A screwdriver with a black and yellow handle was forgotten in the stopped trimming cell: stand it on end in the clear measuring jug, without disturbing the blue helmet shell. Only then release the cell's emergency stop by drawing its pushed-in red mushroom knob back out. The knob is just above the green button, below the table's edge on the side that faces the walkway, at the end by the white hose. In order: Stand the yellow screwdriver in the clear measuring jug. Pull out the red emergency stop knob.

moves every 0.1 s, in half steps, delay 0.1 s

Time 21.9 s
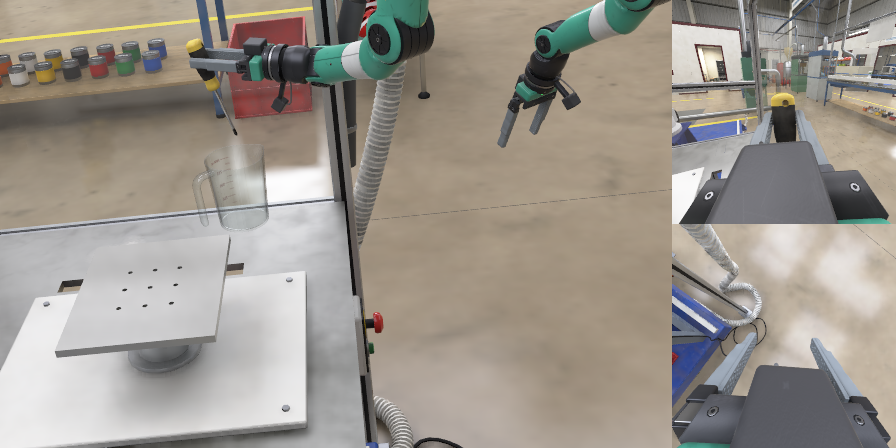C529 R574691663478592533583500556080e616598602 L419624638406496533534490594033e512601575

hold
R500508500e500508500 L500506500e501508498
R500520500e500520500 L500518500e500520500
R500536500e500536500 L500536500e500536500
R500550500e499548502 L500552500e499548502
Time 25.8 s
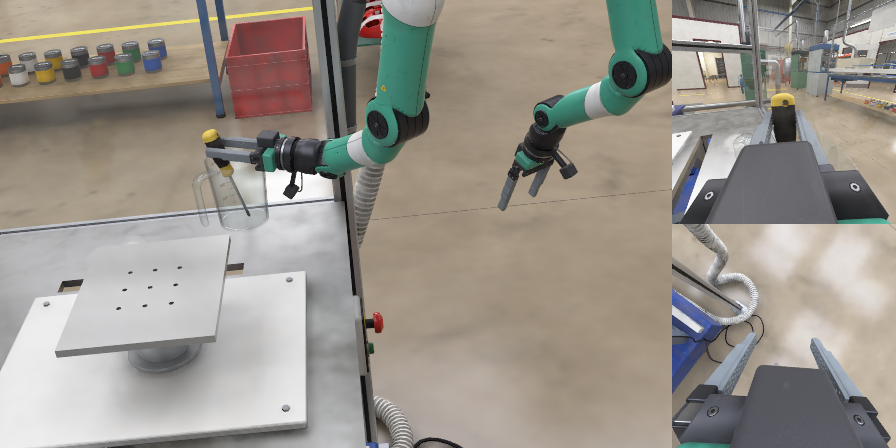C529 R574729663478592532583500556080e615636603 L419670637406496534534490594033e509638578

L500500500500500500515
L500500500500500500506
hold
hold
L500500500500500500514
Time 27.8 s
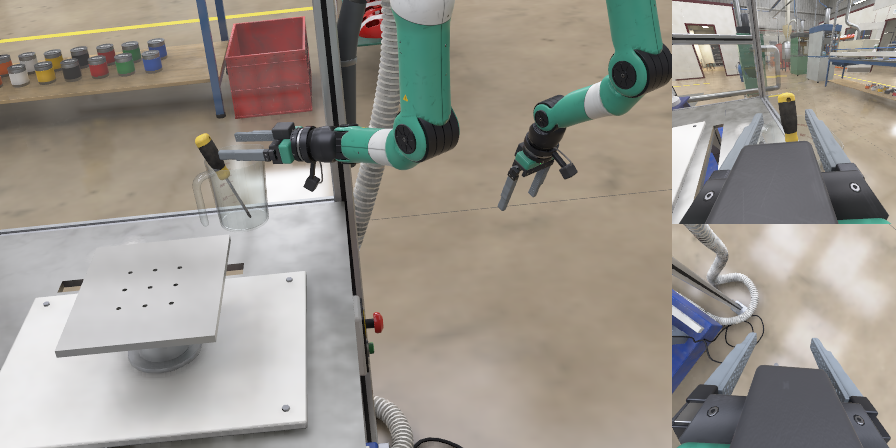C529 R574729663478592532583500556080e615636603 L429667630406510534534494594062e521639564

L531470453483504476500
L527474455483506476500
L522476459485506480500
L515478464487506481500
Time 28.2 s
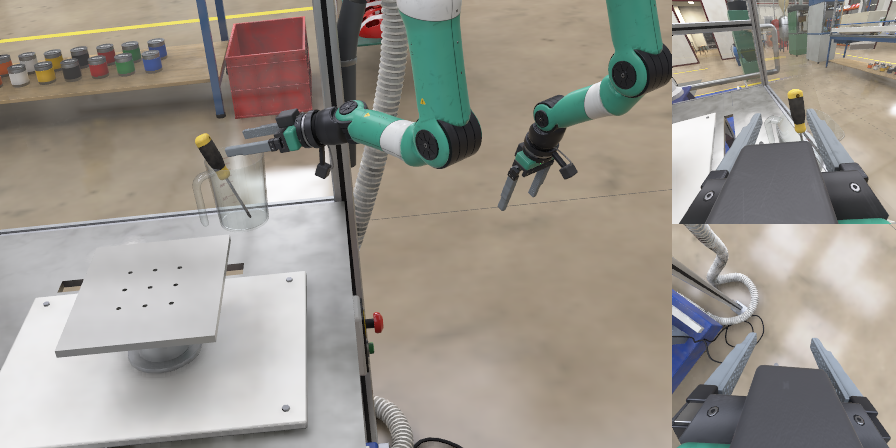C529 R574729663478592532583500556080e615636603 L434662623409525534535498594066e528638555

L512484476
L505490486495502494503
hold
L501498498498500499500
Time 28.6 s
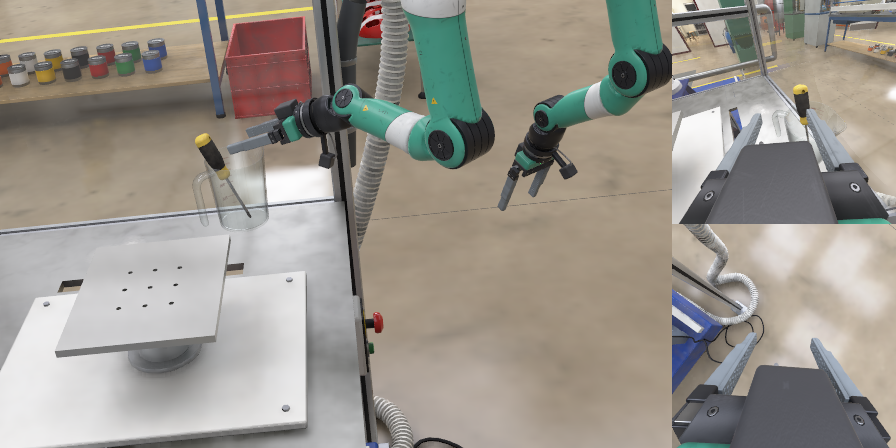C529 R574729663478592532583500556080e615636603 L436660618413534535537500593066e532637552

L500500500
hold
hold
hold
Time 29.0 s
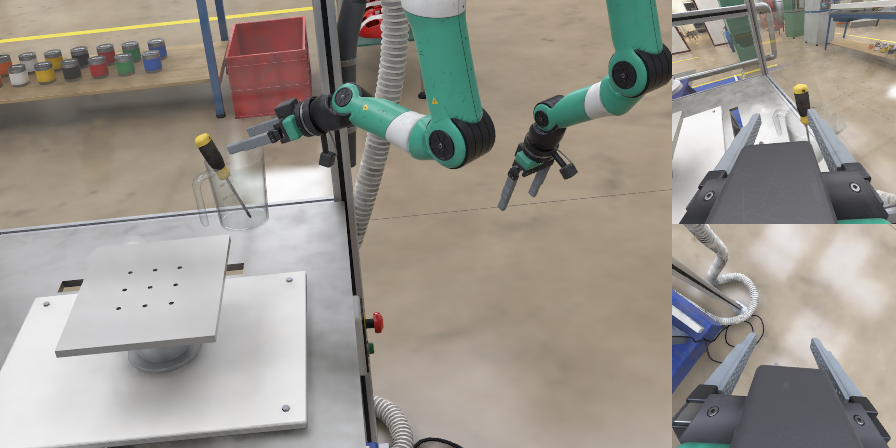C529 R574729663478592532583500556080e615636603 L436660618413534535537501593069e532637552

B498498502
B494491509
B487481519
B480470529
B473461537
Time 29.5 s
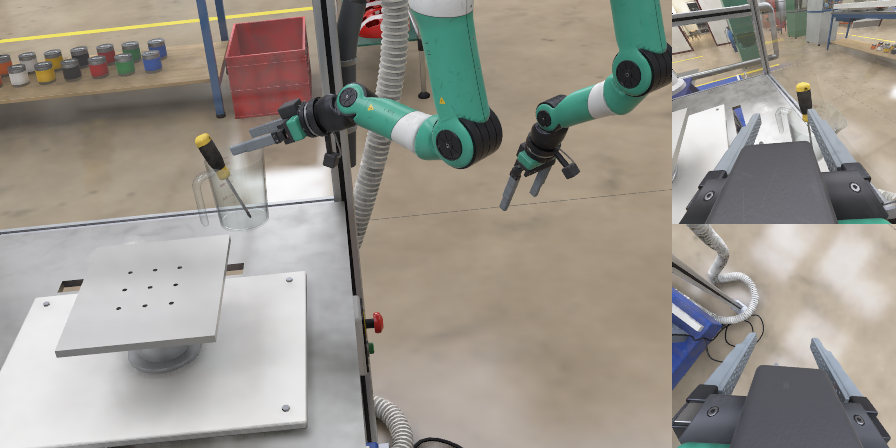C529 R576729663477592532582500558080e619636604 L439659615412534533535501594069e537637552

B468454545
B465448551
B463444555
R501500501 B462442556
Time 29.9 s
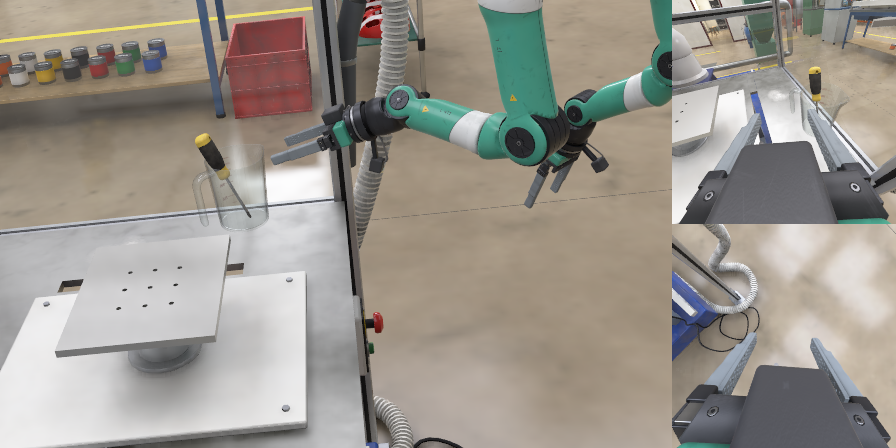C529 R589729665474592529574500567080e639636611 L459660600409534522523501597069e564637549

B462442556
B463444553
B466449549
B470456543
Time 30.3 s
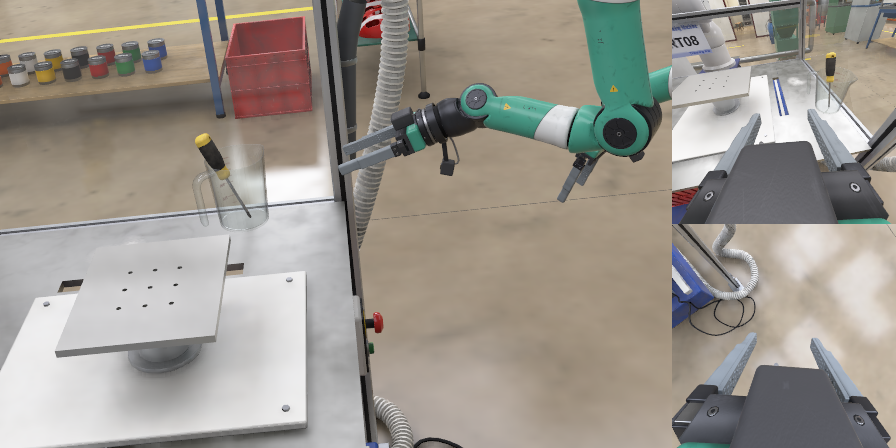C529 R606729670470592525563500578080e664636625 L488660586406535507508501600069e599637552

B475464536
B481473527
B488483517
hold
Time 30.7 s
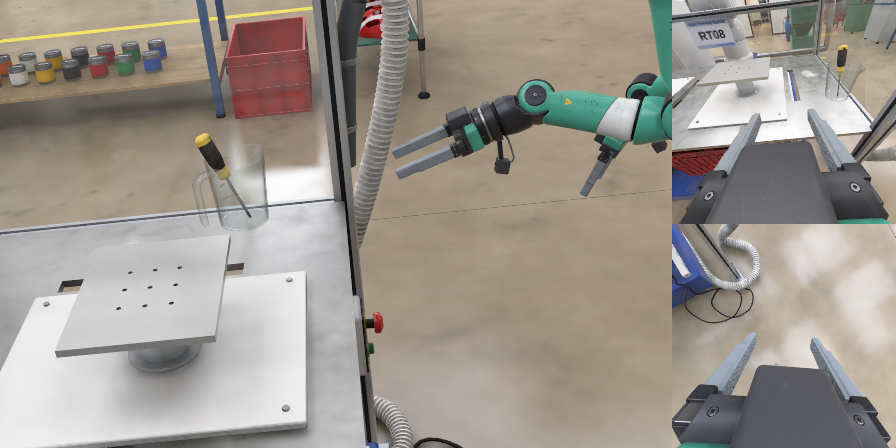C529 R617729674467592521555500584080e679636635 L507660579406535498498501600069e622637556

hold
hold
hold
hold
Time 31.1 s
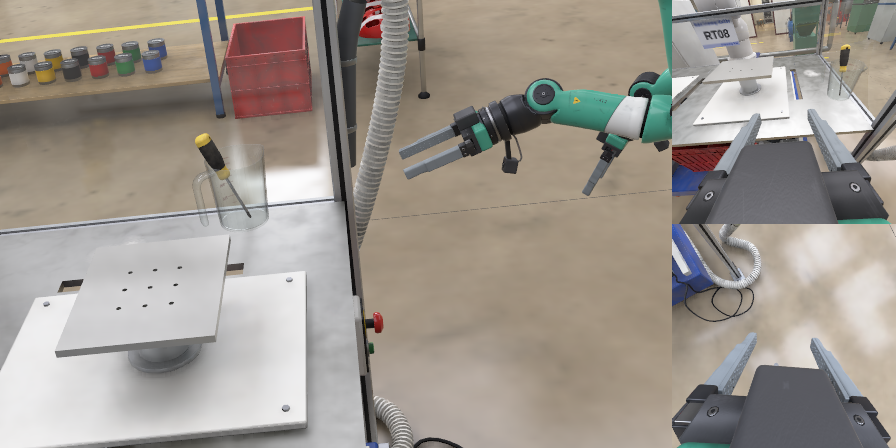C529 R618729675467592521553500585080e680636637 L510659577406534496496501600069e625637557

hold
hold
R500502500 L500502500
R500508500e500508500 L500508500e500508500
R500518500e500518500 L500518500e500518500
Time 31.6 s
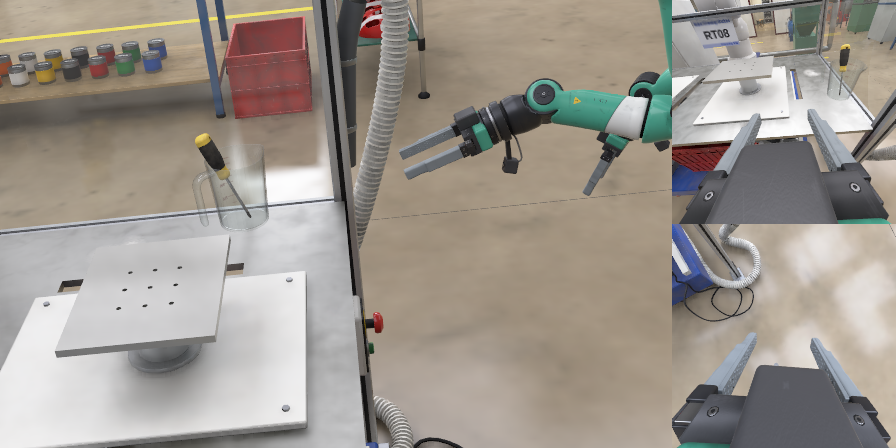C529 R618729675467592521553500585080e680636637 L510660578406534496496501600069e625637557

R500530500e500530500 L500530500e500532500
R500540500e502542499 L500540500e500542500
R500552500e500552500 L500552500e500552500
R500562500e498558501 L500562500e500558500
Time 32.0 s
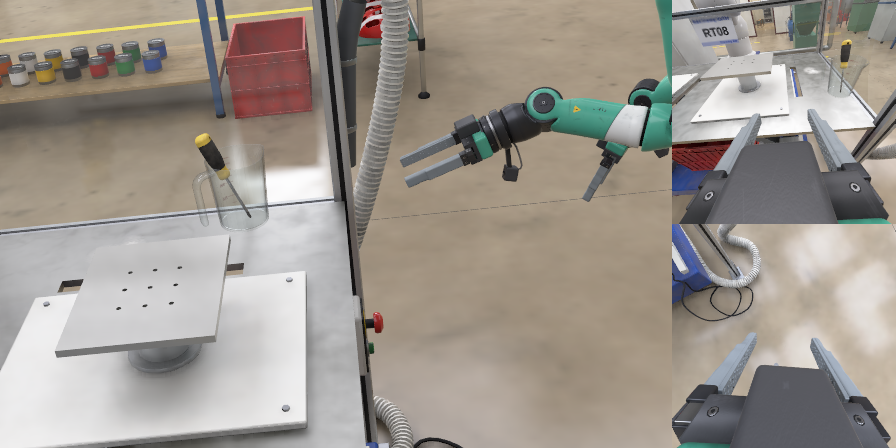C529 R618734675467592521553500585080e680639637 L510664578406534496496501600069e625641557

R500572500e493562504 L500572500e500560500
R500570500e495562503 L500570500e500560500
R500568500e497562502 L500568500e500560500
R500562500e500560500 L500562500e500560500
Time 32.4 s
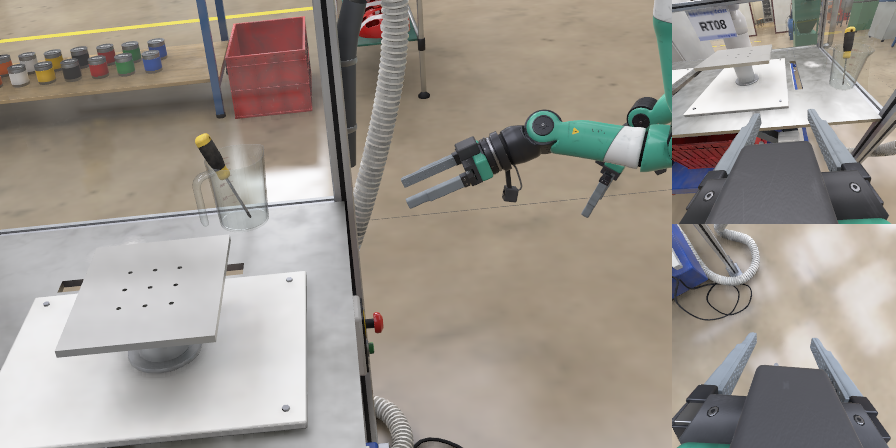C529 R618743675467592521553500585080e680648637 L510673577406534496496501600069e625649557

R500562500e500560500 L500562500e500560500
R500558500e502560499 L500558500e500560500
R500560500e502560499 L500560500e500560500
R500560500e500560500 L500560500e500560500
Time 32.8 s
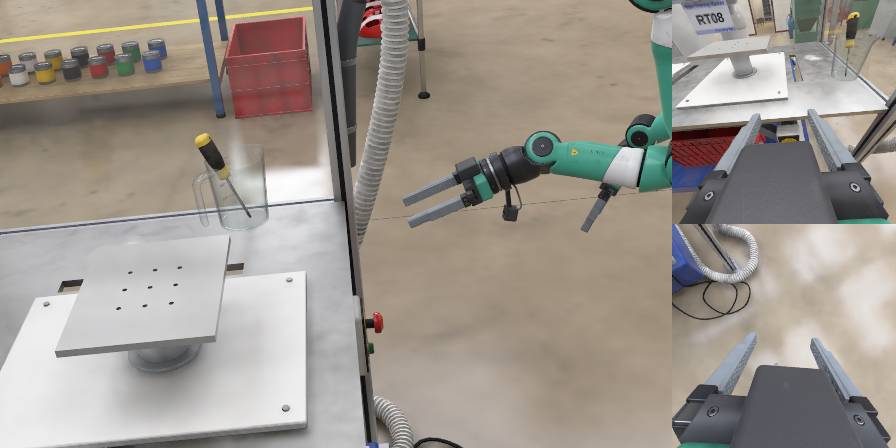C529 R618753675467592521553500585080e679657637 L510684577406534496496501600069e625658557

R502560499e500560500 L500560500e500560500
R500558500e502560499 L500558500e500560500
R500560500e502560499 L500560500e500560500
R500558500e502560499 L500558500e500560500
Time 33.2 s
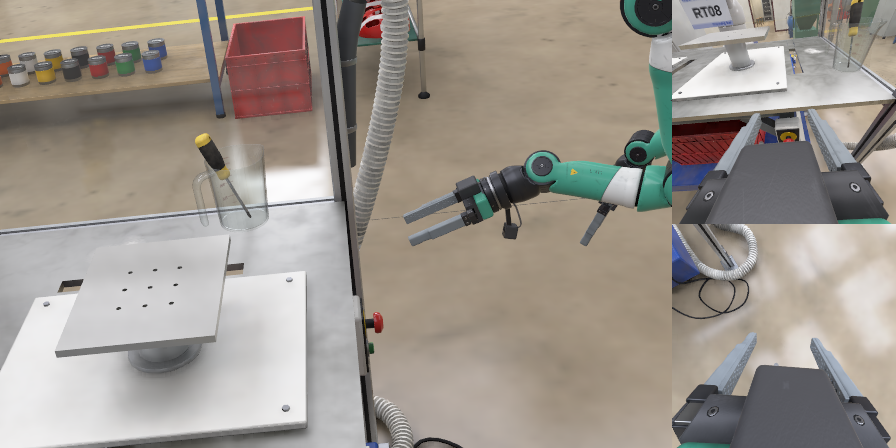C529 R618761675467592521553500585080e680666637 L510692577406534496496501600069e625668557

R500562500e500560500 L500562500e500560500
R500558500e500560500 L500560500e500560500
R500560500e500560500 L500560500e500560500
R500558500e502560499 L500558500e500560500
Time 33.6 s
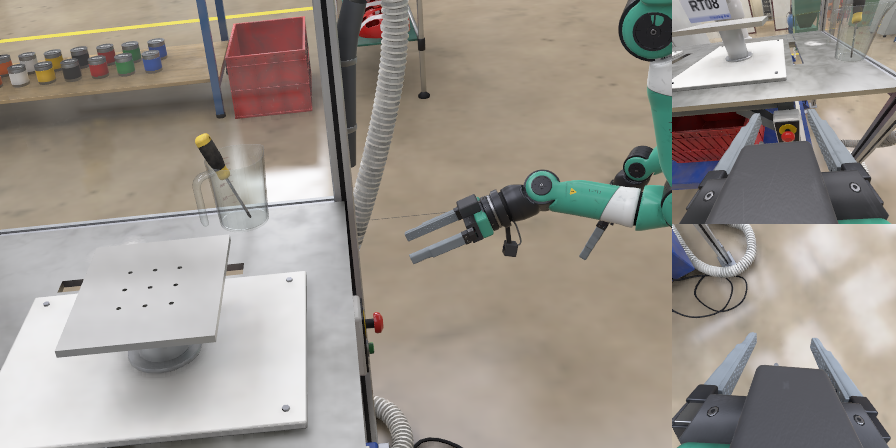C529 R618771675467592521553500585080e680676637 L510702577406534496496501600069e625677557

R500560500e500560500 L500558500e500560500
R500560500e500560500 L500560500e500560500
R500560500e500560500 L500560500e500560500
R500560500e500560500 L500562500e500560500
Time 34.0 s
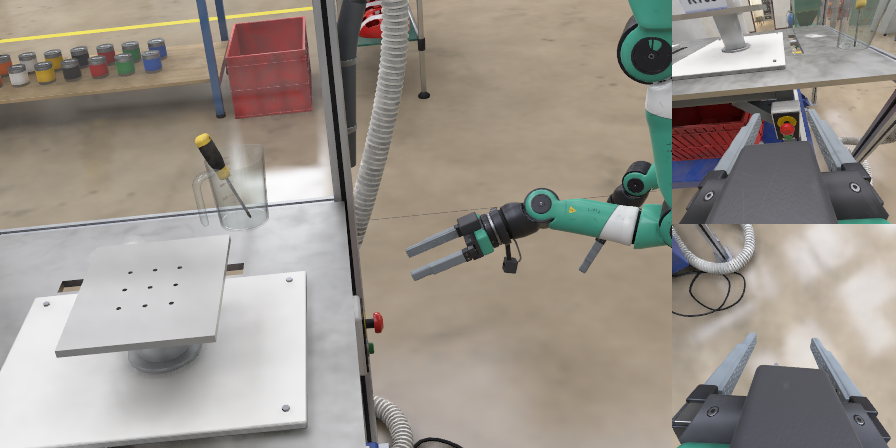C529 R618780675467592521553500585080e680685637 L510711577406534496496501600069e625686557

R500560500e500560500 L500562500e500560500
R500560500e500560500 L500560500e500560500
R500560500e500560500 L501560502e500560500
R500558500e502560499 L501556502e500560500
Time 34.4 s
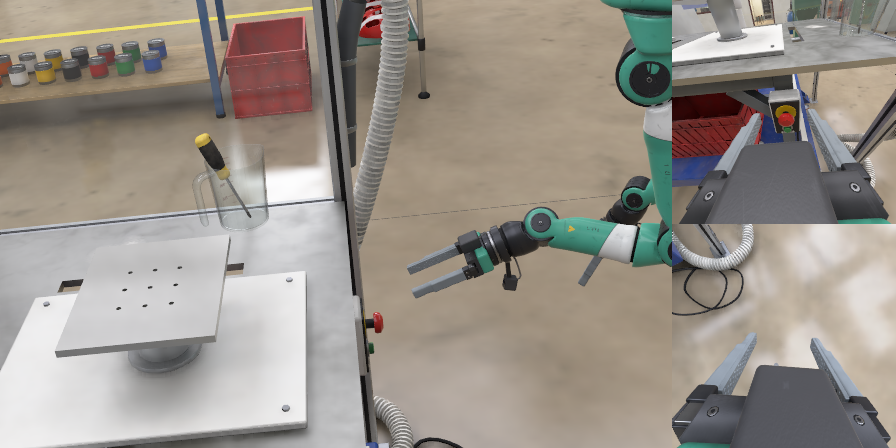C529 R618790675467592521553500585080e680694637 L510720577406534496496501600069e625695557

R500558500e502560499 L500556500e500560500
R500554500e503558498 L500554500e500560500
R500548500e507558496 L500548500e500560500
R500536500e505546497 L500538500e500548500
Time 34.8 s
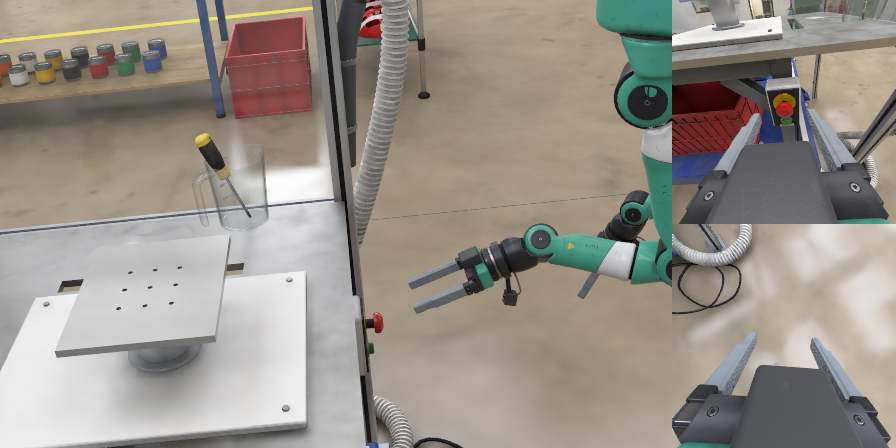C529 R618798675467592521553500585080e680703637 L510729577406534496496501600069e625704557

R500526500e503532498 L500526500e500534500
hold
hold
hold
